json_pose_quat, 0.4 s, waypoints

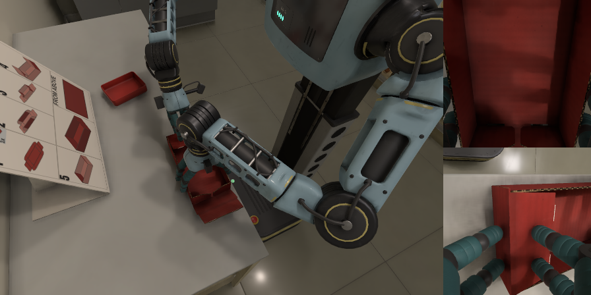R 382 -57 50, 0 45 -89, 1 89 45, 26, tips 19 -21 131, 19 21 131, -19 22 131, -19 -21 131. L 383 91 38, 0 0 -100, -100 1 0, 112, tips 18 68 130, 19 -65 131, -19 -64 131, -19 67 130. Base. Camera 483 385 633, -26 -49 -83, -90 43 3
{"right": {"position": [0.382, -0.057, 0.050], "rotation": [0.000, -0.003, -0.973, -0.232], "gripper": 0.026, "thumb": [0.019, -0.021, 0.131], "index": [0.019, 0.021, 0.131], "middle": [-0.019, 0.022, 0.131], "ring": [-0.019, -0.021, 0.131]}, "left": {"position": [0.383, 0.091, 0.038], "rotation": [0.000, 0.704, -0.710, -0.001], "gripper": 0.112, "thumb": [0.018, 0.068, 0.130], "index": [0.019, -0.065, 0.131], "middle": [-0.019, -0.064, 0.131], "ring": [-0.019, 0.067, 0.130]}, "base": [0.000, 0.000, 0.000]}

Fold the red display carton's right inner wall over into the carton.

{"right": {"position": [0.381, -0.054, 0.041], "rotation": [-0.044, 0.001, -0.991, -0.128], "middle": [-0.019, 0.021, 0.131]}, "left": {"position": [0.384, 0.092, 0.034], "rotation": [-0.001, 0.704, -0.710, 0.000], "gripper": 0.101, "thumb": [0.018, 0.063, 0.132], "index": [0.019, -0.059, 0.133], "middle": [-0.019, -0.059, 0.133], "ring": [-0.019, 0.056, 0.134]}}
